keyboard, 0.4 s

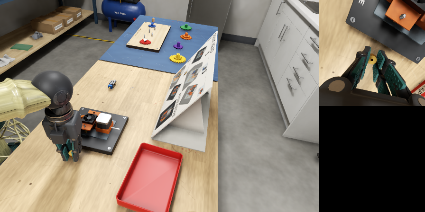R -219 534 385, 0 100 0, 100 0 1, 17. Camera 573, 5 65 76, 100 -8 0

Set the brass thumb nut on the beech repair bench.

> a1 f1 x17
